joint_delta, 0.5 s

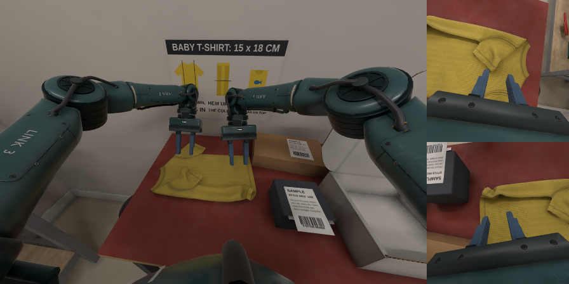R joints 107 -4 -131 51 -32 101 -151, 463 -34 76, -54 -11 -84, -20 98 0, 36. L joints 102 17 -120 55 -48 105 -148, 493 161 73, -54 0 -84, 0 100 0, 36. Torso joints 280. Base. Head 7 38. Camera 115 10 421, 78 9 -61, 12 -99 0

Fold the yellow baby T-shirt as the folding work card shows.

R493532548518455473619500 L513506495510496464560500
